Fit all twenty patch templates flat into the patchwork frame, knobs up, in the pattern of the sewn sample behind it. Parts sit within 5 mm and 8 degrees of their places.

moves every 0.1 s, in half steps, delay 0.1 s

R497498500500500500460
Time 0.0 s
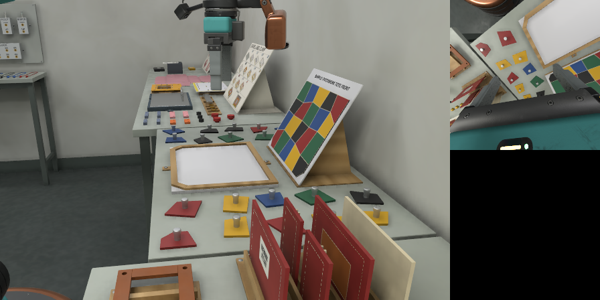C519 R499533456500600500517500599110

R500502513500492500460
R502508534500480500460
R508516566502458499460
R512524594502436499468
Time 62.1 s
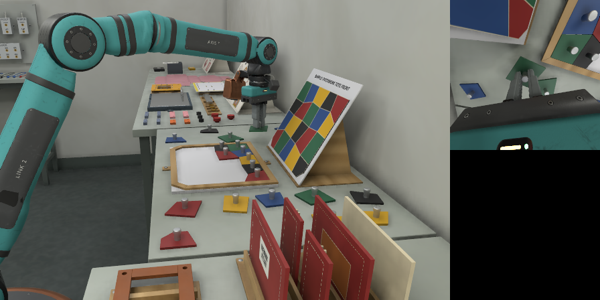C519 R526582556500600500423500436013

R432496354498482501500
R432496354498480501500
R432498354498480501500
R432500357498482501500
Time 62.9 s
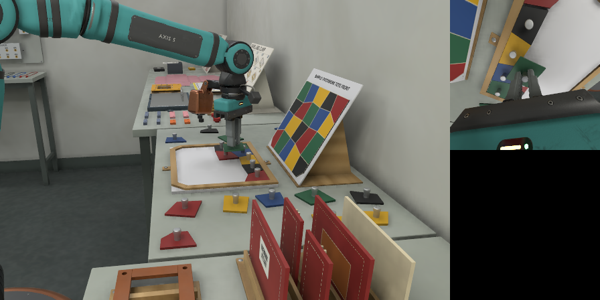C519 R505583510500600501438501421013

R494534487497498500500
R497524497
R497512500
hold
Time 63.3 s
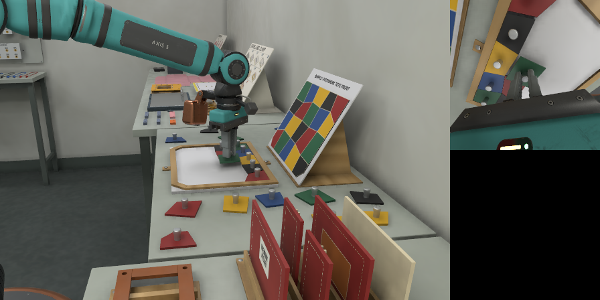C519 R503589505500600500440500420013

hold
hold
R499496498500502500500
R499498498
R499504498
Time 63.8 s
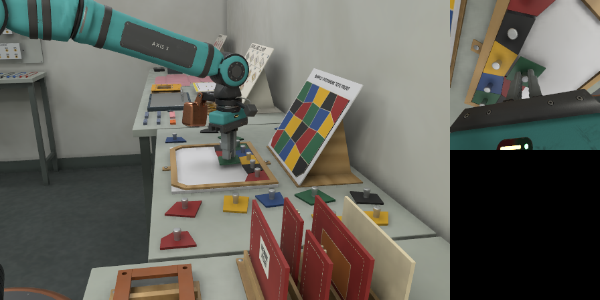C519 R503590505500600500440500420013

R500508500
R501510502
R505506503
hold
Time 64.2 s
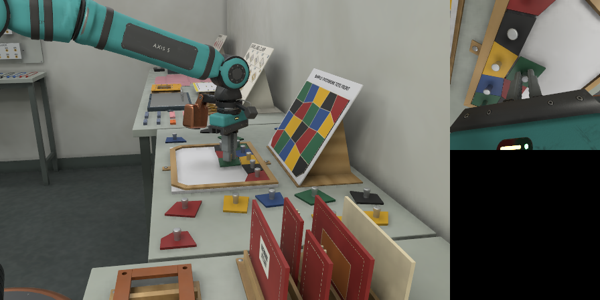C519 R503591505500600500439500421013

R501500502502500499519
hold
hold
R499496498
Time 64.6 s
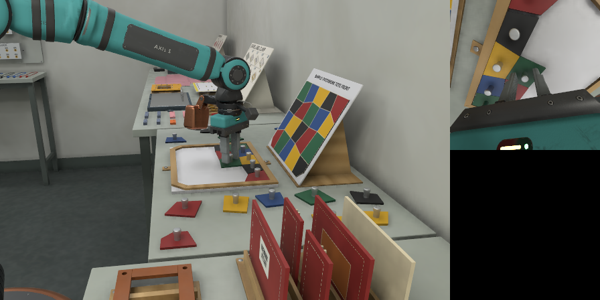C519 R504592506500600500439500421032

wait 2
R497470500
R499448508
R505442545
R512458588500498500500
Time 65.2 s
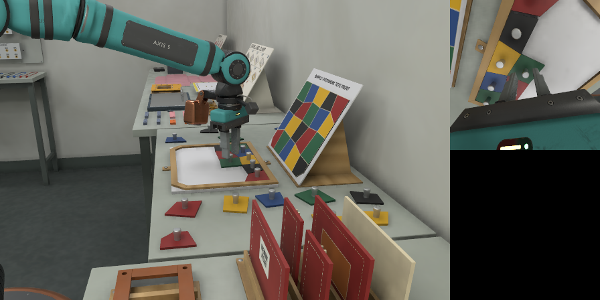C519 R504587506500600500439500421032

R520478626
R521490640501496502500
R522496644501496502500
R521498643
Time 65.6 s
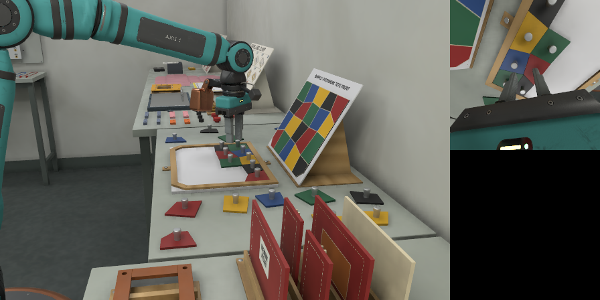C519 R507583526500600500440500420032

R521498646500496500500
R521496646
R524496646502496499500
R530498644
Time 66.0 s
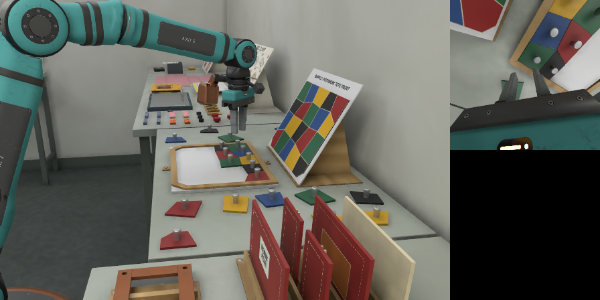C519 R511583550500600499442499419032

R539498639502496499500
R549498636
R565498627503496500500
R581500618503496500500
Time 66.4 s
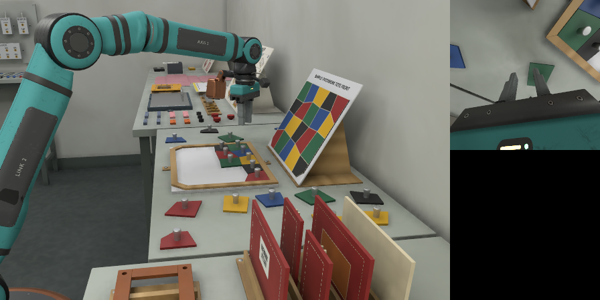C519 R518583574500600500443500418032

R601500601
R614500585500496500500
R624500566
R626500550502496499500
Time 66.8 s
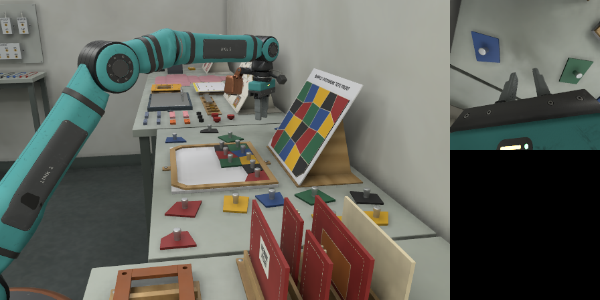C519 R532584589499600500445500417032

R613498531
R592498518
R558498507
R530498502499498498500
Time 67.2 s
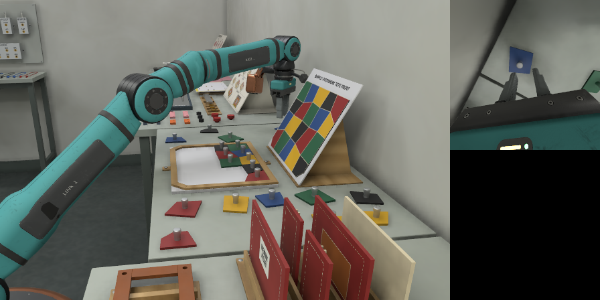C519 R552584597499600501446500416032

hold
hold
hold
R497496497
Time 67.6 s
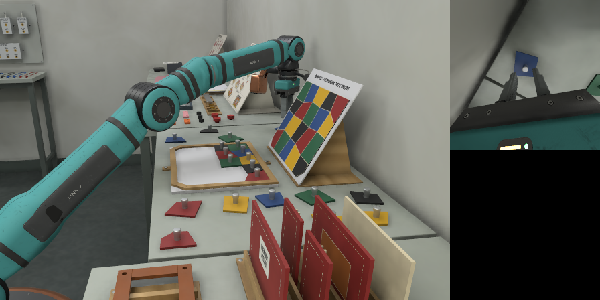C519 R555584597500600500447500415032

R497508497
R497536497
R497556497
R497554497
R496534498
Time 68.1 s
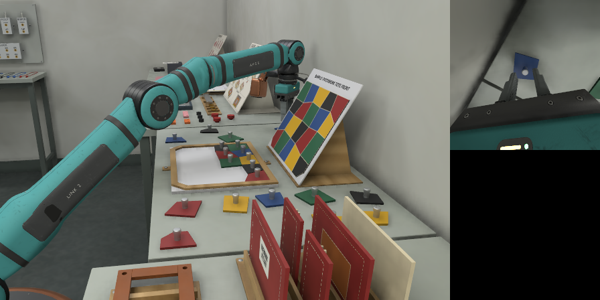C519 R555589597500600500447500415032

R496514498
hold
hold
R499496498500502500468
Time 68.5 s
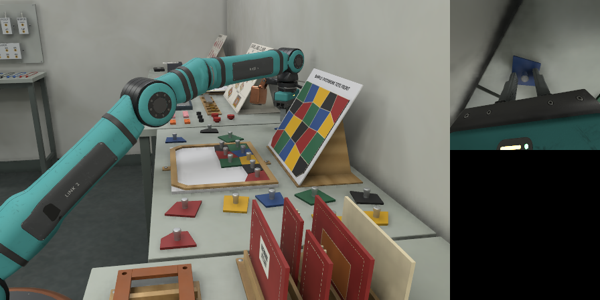C519 R555594597500600500447500415032

hold
hold
hold
hold
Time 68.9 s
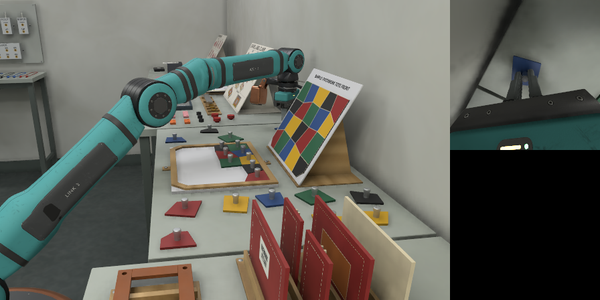C519 R555594597500600500446500416013

hold
R493470495502498499500
R487444487
R462428464502502499500
R437434438500506500500
R412454417500512500500
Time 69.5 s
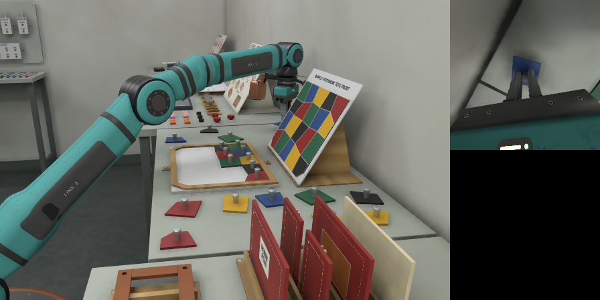C519 R554589596500600501447501415013

R399470405500512500500
R391486398500514500500
R386494392500514500500
R382496387500516500500
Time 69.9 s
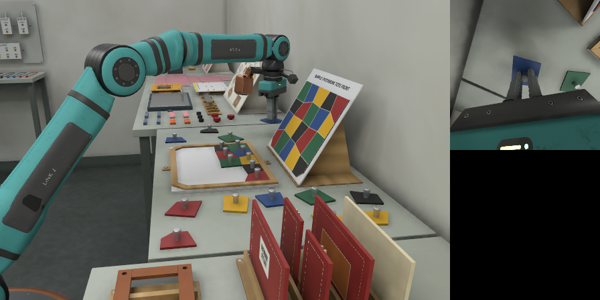C519 R538582581500600501441501419013

R381496386500516500500
R384494383500516500500
R387496381498516501500
R396496373498516501500
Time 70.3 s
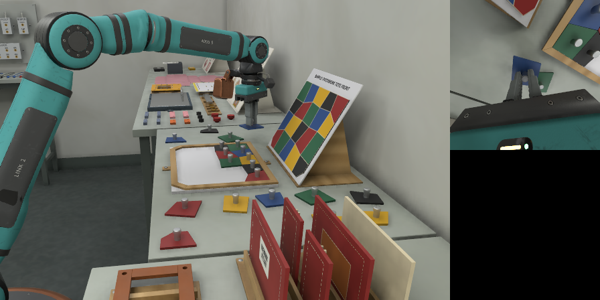C519 R521582565501600501435501424013

R405496365500516503500
R422496357501516502500
R440496348500516500500
R466496344500514500500
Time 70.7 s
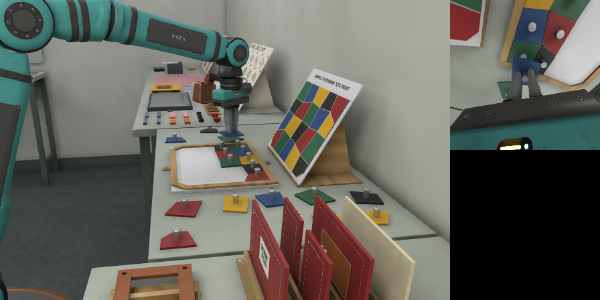C519 R505582544501600501428501430013

R489496341498514501500
R512496341498516501500
R526498339497516500500
R532504350497514500500
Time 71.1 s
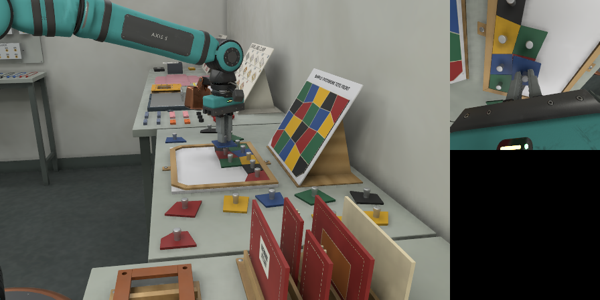C519 R500582515500600501422501437013

R530512367499512498500
R524522406499510498500
R513532446
R504534479
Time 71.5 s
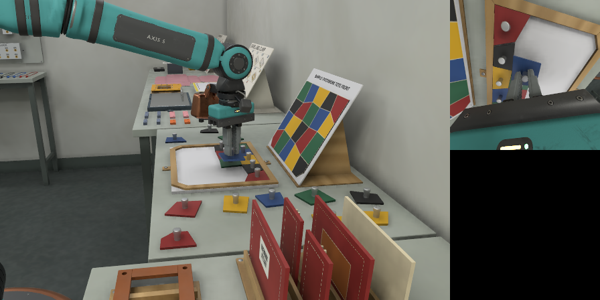C519 R505584493500600501417501444013

R501526494
R500514500
hold
R499500498
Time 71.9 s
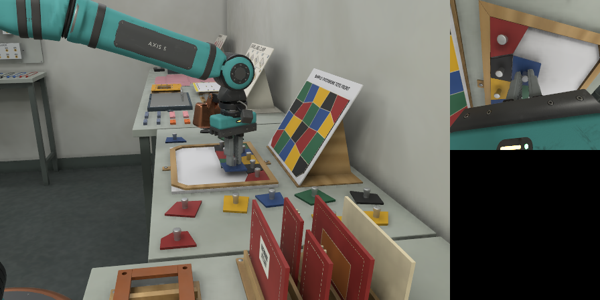C519 R506589491501600500417501445013

hold
hold
hold
R497504500
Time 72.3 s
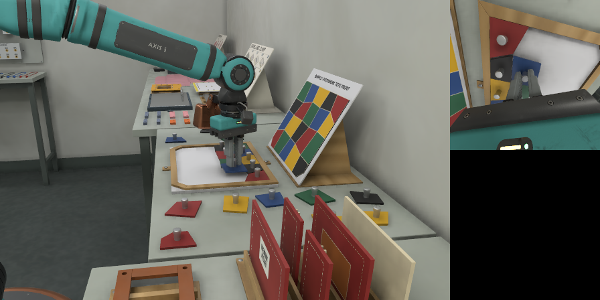C519 R506590490501600500417501445013

R497510500500500503500
R500510503
R503506503
R503502503
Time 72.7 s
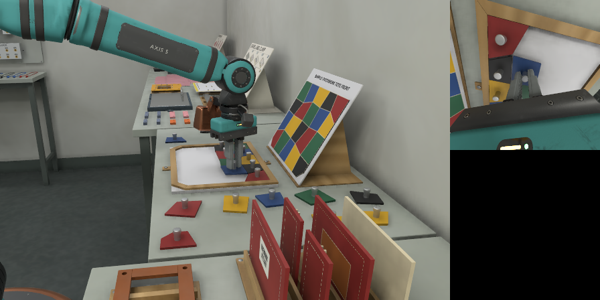C519 R506591491499600500417500445013

R500500500500500500519
hold
hold
hold
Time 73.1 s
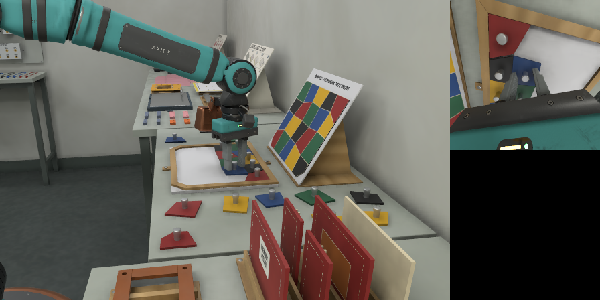C519 R506592491499600500417499445032

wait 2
R499470498
R504448492
R532442466502494499500
R565458437502488499500
R594480413500484500500
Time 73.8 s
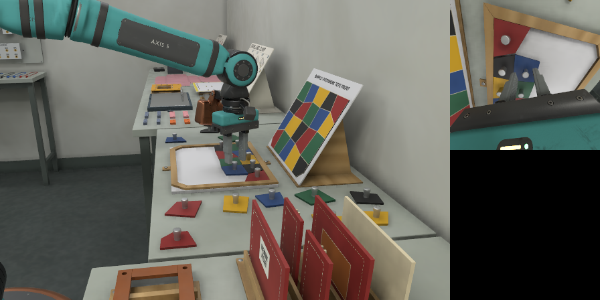C519 R507586490499600500417500444032

R608490401499482498500
R610496397499480498500
R609496396499480498500
R610498395499480498500
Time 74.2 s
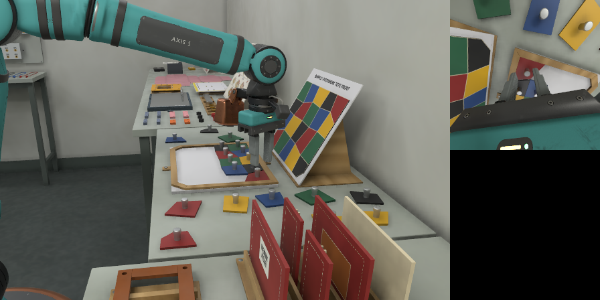C519 R524583475499600501423500436032

R611500396499480498500
R611500396499480498500
R611500396499480498500
R611498396499480498500
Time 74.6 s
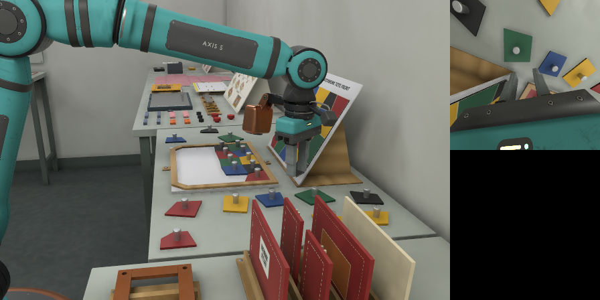C519 R543584458499600501431500427032

R611498396499480498500
R607498397499480498500
R602498401499482498500
R587498416499484498500
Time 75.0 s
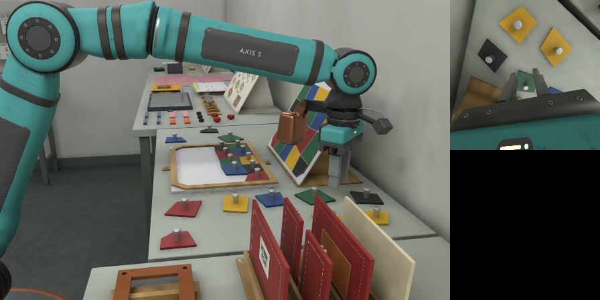C519 R561584441499600501440500420032

R568498434499488498500
R542498460
hold
hold
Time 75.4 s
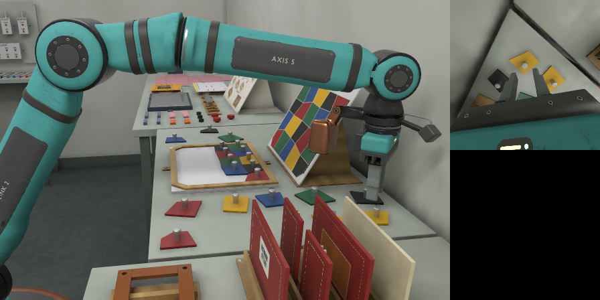C519 R574584429500600501446500416032

hold
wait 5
R498498501
hold
hold
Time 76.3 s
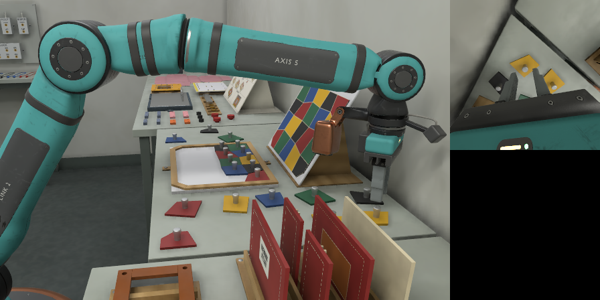C519 R575584429500600500447500415032

hold
R497526500
R497552500
R499560498
R499546498
